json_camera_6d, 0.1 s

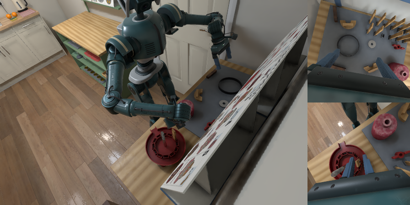R 102 100 798, -3 29 96, 90 -41 15, 25. L 420 -242 944, 44 76 47, -69 62 -36, 110. Base. Camera 1701, -16 -63 -76
{"right": {"position": [0.102, 0.100, 0.798], "rotation": [-0.439, -0.863, 0.250, 0.898, -0.414, 0.150], "gripper": 0.025}, "left": {"position": [0.420, -0.242, 0.944], "rotation": [0.569, 0.160, -0.806, -0.691, 0.624, -0.364], "gripper": 0.110}, "base": [0.000, 0.000, 0.000]}

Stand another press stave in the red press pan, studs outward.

{"right": {"position": [0.108, 0.073, 0.797], "rotation": [-0.307, -0.915, 0.260, 0.951, -0.305, 0.051], "gripper": 0.025}, "left": {"position": [0.420, -0.242, 0.944], "rotation": [0.569, 0.160, -0.806, -0.691, 0.624, -0.364], "gripper": 0.110}, "base": [0.000, 0.000, 0.000]}
